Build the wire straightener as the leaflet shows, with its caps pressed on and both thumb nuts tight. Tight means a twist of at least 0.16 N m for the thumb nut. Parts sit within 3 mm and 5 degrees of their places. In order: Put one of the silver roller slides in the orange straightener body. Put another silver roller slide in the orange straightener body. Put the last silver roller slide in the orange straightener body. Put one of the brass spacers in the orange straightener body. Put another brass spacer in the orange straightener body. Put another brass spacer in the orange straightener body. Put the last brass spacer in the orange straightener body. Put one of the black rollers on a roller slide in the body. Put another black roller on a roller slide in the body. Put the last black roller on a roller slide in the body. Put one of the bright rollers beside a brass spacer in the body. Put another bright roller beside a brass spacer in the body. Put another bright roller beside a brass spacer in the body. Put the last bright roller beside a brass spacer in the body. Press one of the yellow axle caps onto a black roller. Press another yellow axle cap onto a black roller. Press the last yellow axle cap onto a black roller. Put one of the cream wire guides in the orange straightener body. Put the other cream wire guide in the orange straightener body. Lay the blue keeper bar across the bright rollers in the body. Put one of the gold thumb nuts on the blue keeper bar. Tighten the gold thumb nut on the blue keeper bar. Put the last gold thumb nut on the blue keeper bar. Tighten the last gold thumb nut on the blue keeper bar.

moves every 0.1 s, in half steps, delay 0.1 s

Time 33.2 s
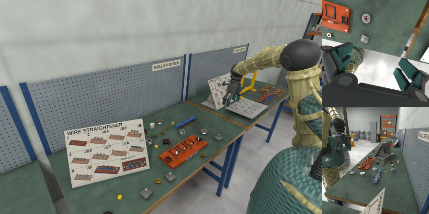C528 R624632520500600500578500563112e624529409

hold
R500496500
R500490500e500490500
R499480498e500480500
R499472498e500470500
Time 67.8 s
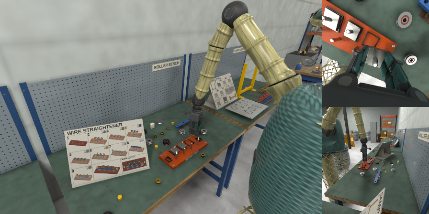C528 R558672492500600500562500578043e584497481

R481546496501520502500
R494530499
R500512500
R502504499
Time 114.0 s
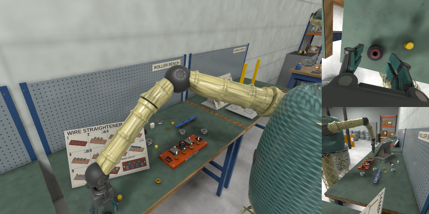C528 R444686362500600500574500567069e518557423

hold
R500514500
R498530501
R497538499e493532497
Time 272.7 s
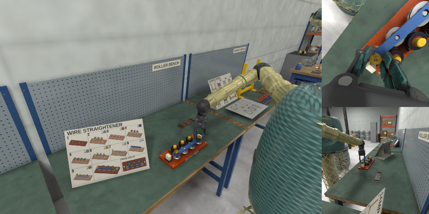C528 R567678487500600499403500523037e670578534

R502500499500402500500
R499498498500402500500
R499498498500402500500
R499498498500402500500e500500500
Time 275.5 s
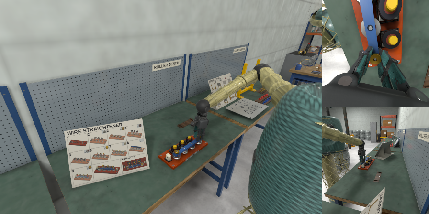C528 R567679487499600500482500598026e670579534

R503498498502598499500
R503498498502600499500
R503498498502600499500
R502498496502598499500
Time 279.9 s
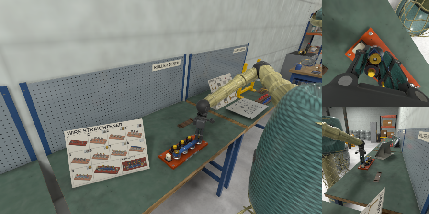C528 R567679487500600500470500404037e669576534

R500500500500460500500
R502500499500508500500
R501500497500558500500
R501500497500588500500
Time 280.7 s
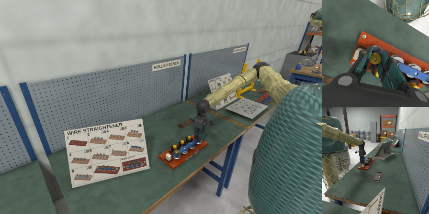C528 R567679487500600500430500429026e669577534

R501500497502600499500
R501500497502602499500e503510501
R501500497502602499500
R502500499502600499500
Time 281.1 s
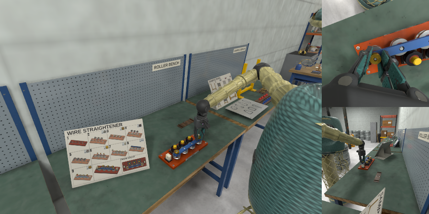C528 R567679487500600500400500496026e670578534

R501500497502600499500
R501500497502600499500
R501500497502600499500
R501500497500600500500e503506501
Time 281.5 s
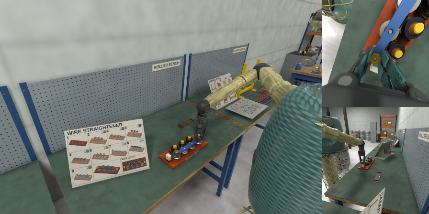C528 R567679487499600500419500559026e670578534

R501500497500600500500
R502500499502600499500
R501500497502600499500e503510501
R501500497500598500500
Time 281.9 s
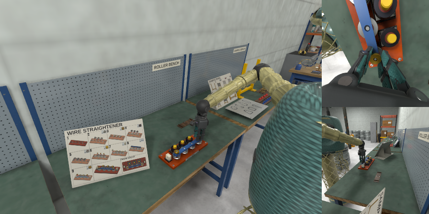C528 R567679488500600500491500600026e670579534

R501500497500598500500
R501500497502600499500
R501500497502600499500
R501498497502598499500
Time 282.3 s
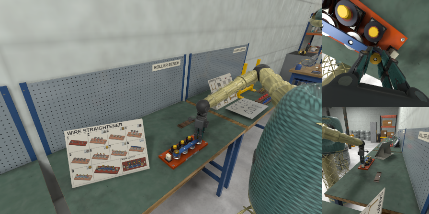C528 R567679488500600500562500579026e671580534

R501498497502598499500e500508500
R501498497502600499500
R501498497502598499500
R501498497502598499500
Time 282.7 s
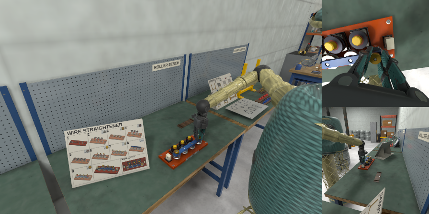C528 R567679488499600500599501515026e671582533

R501498497502600499500
R501498497502596499500
R501498497501564497500
R501498497501526497500
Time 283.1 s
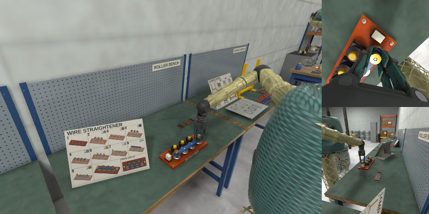C528 R567679488499600500588501452026e671581533

hold
hold
R501498497499458498511e501504502
R501498497499416498500
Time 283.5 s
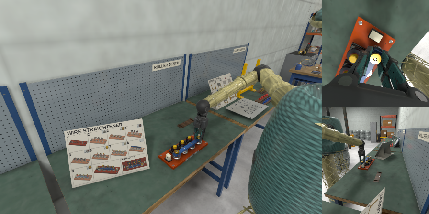C528 R567679488500600500584500446026e671581534

R501498497499400498500
R499498498500400500500
R500500500500400500500
R500500500500402500500e500500500
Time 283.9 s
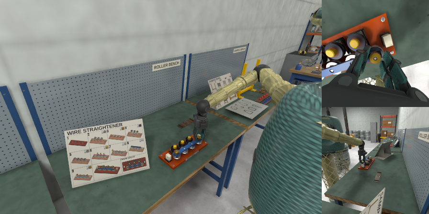C528 R567679487500600500599500517037e671581534

R500500500499402498500
R501498497499402498500
R499498498500400500500
R499500498500400500500e503504501
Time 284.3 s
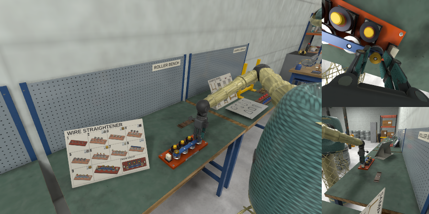C528 R567679487500600500560500580037e670580534

R500500500498402501500
R502500499497402499500
R500498500500402500500
R499498498500402500500
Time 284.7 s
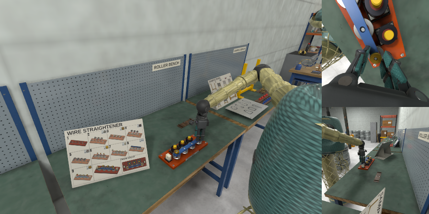C528 R568679487500600499499501600037e671580534

R499498498500402500500
R499500498500400500500e498500501
R499500498500400500500
R500500500500402500500
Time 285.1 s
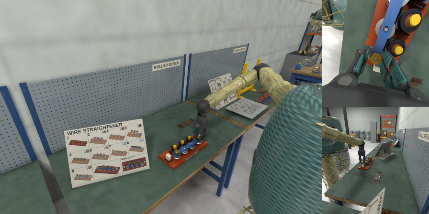C528 R567679487500600500424500565037e670579534

R500498500500402500500
R501498497499402498500
R501500497499402498500e498500501
R499500498498402501500
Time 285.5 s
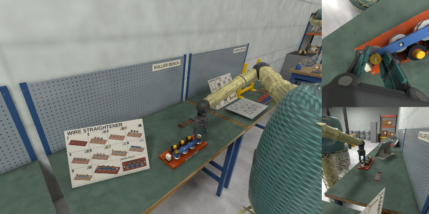C528 R567679487500600500400500496037e669577534

R500500500498402501500
R500498500500402500500
R499498498500400500500
R499498498500400500500e500498500
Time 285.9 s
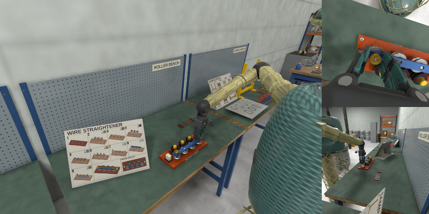C528 R567679487500600500430500429037e669577534

R499500498500402500500
R502500499499402498500
R500498500499420498482e500500500
R499500498500460500500
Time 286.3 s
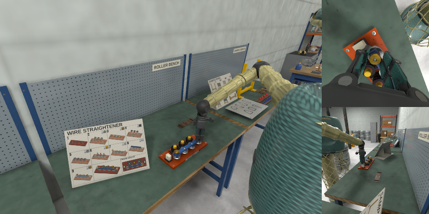C528 R567679487500600500496500400037e668575534

R499500498500508500500
R501500497500556500500
R501500497500588500500
R501500497500598500500
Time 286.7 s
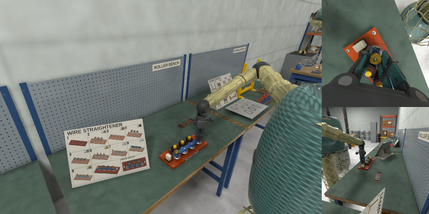C528 R567679487500600500479500402026e668576534

R501500497501600502490e504508499
R501500497502600499500
R502500499502600499500
R502500499502600499500e504510499
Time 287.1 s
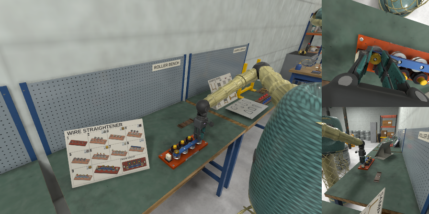C528 R567679487500600500417500444026e669577534

R502500499502600499500
R502500499502600499500
R502500499502598499500
R502500499502598499500
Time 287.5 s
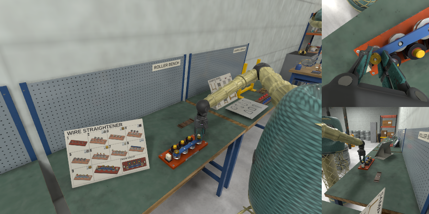C528 R567679487500600499401500516026e670578534

R502500499502598499500e500508500
R502500499502600499500
R502500499502600499500
R502500499502598499500
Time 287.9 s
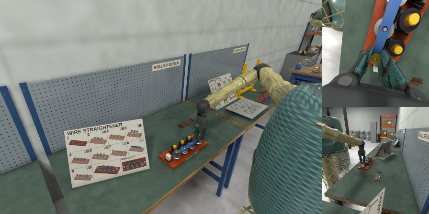C528 R567679487499600500439500579026e670579534

R502498499501598497500
R503498498501600497500e500508500
R503498498502600499500
R503498498502600499500
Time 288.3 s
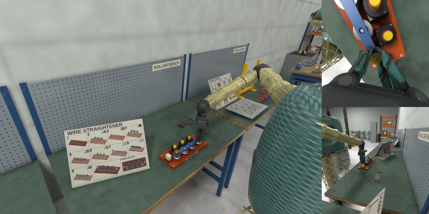C528 R567679488499600500510500600026e670580534

R503498498502600499500
R502498496502598499500
R502498496502598499500e500510500
R502498496502600499500
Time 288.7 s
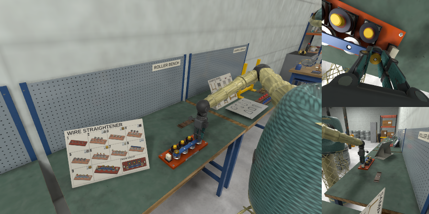C528 R567679488499600500575500566026e671580534

R502498496502600499500
R502498496502598499500
R502498496499598498500
R502498496499600498500
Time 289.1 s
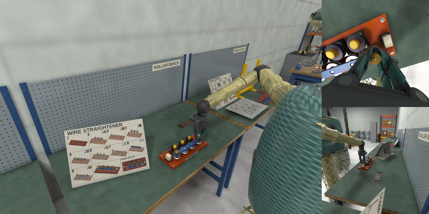C528 R567679488499600500600501497026e671581534

R502498496502596499500
R501498497502564499500
R501498497499526498500e500508500
hold
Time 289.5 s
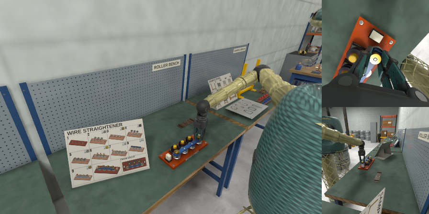C528 R567679488500600500582500443026e671581534

hold
R501498497500458500511
R501498497499416498500
R501498497499400498500
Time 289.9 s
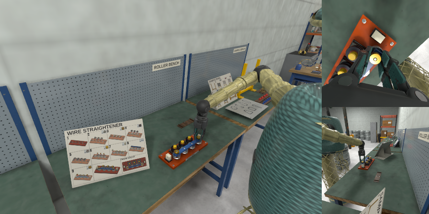C528 R567679487499600500592501461035e671582534

R499500498499400498500
R500500500500402500500
R500500500500402500500e503500501
R501498497499400498500
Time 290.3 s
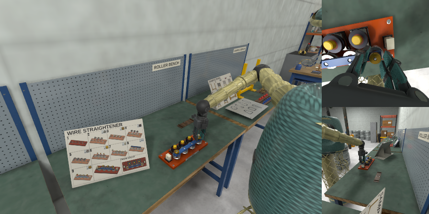C528 R567679487500600500594500535037e670580534

R499498498499400498500
R497500499498402501500
R500500500498402501500e504500499
R502498499500402500500
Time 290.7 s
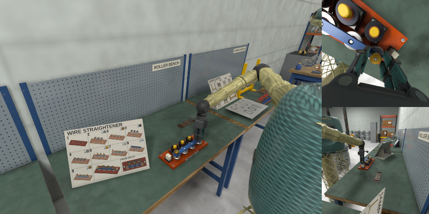C528 R567679487500600500544500590037e670580534

R502498499500402500500
R499500498500402500500e500500500
R499500498500402500500
R499500498499400498500
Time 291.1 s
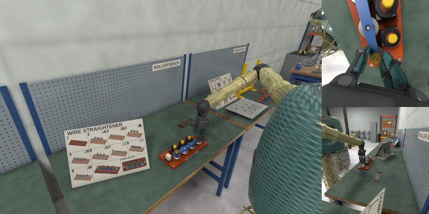C528 R567679487500600500471500596037e670579534

R499498498499400498500
R499498498500402500500e503502501
R502498499498402501500
R502500499498402501500
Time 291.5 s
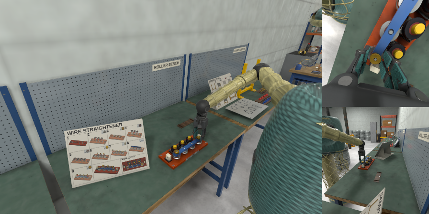C528 R567679487500600500413500550037e670579534

R500500500500402500500
R499500498500402500500
R499498498500400500500e500498500
R499498498500400500500
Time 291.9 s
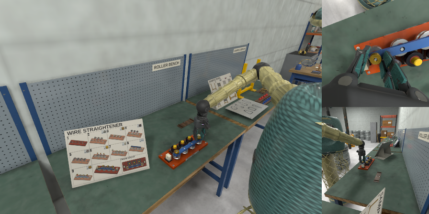C528 R567679487500600500403500477037e669577534

R502500499499402498500
R500500500499402498500e501496502
R497498499498402501500
R499498498498402501500
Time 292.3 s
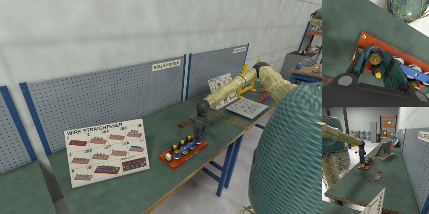C528 R567679487500600500445500417037e669577534

R501500497500402500500
R499500498500420500482e500502500
R500500500500458500500
R500500500500508500500
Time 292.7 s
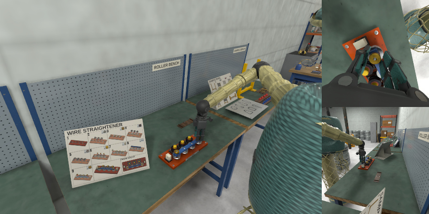C528 R567679487500600500502500400036e668576534

R501498497500558500500
R501498497500588500500
R501498497502598499500
R501498497502600499490e504504502
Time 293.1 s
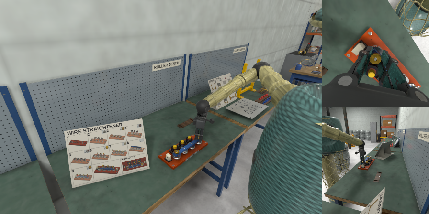C528 R567679487500600500460500408026e669576534

R501498497502600499500
R501498497502598499500
R501498497502598499500
R502498499502600499500e502508499
